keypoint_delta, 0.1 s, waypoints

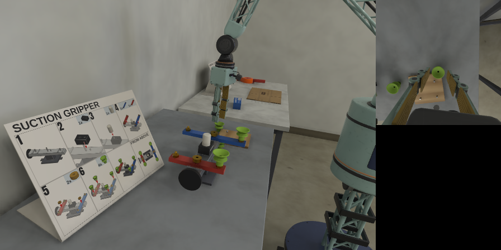R 183 417 1161, 0 100 -1, 57 1 82, 62. Base. Camera 500, 2 38 92, 100 -6 0

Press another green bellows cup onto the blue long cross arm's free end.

R500499499499501503499500502 B500500500
